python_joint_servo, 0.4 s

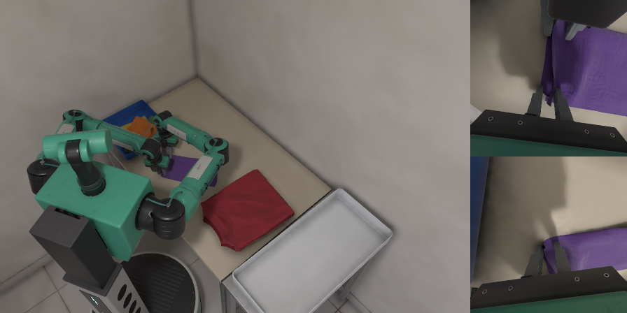R joints 78 5 -97 72 -88 89 59, 560 49 15, -26 -8 -96, 15 -99 5, 21. L joints 72 26 -96 115 -118 83 -79, 457 31 14, 11 -3 -99, 15 -99 5, 20. Torso joints 639. Base. Camera -449 -680 1543, 58 21 -79, 34 -94 0
right.servo_j([1.353, 0.086, -1.684, 1.255, -1.528, 1.556, 1.032])
right.gripper.move(0.021)
left.servo_j([1.256, 0.450, -1.675, 2.012, -2.051, 1.448, -1.386])
left.gripper.move(0.020)
torso.move(0.639)
base.move(0.000, 0.000, 0.000)

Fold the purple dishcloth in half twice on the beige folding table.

right.servo_j([1.349, 0.090, -1.690, 1.257, -1.532, 1.555, 1.031])
right.gripper.move(0.020)
left.servo_j([1.251, 0.443, -1.677, 2.003, -2.056, 1.443, -1.386])
base.move(0.000, 0.000, -0.001)
